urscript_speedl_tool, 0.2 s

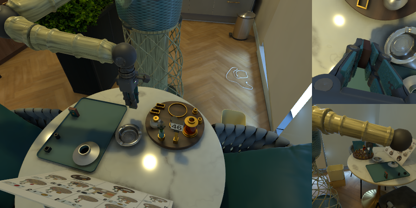R -121 571 565, -1 100 1, -27 1 -96, 15. Camera 1431, -2 72 69, 100 3 0

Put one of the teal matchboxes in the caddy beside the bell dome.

speedl(in_tool([0.219, -0.066, 0.005, 0.00, 0.00, 0.00]), a=5)
rq_move(233)
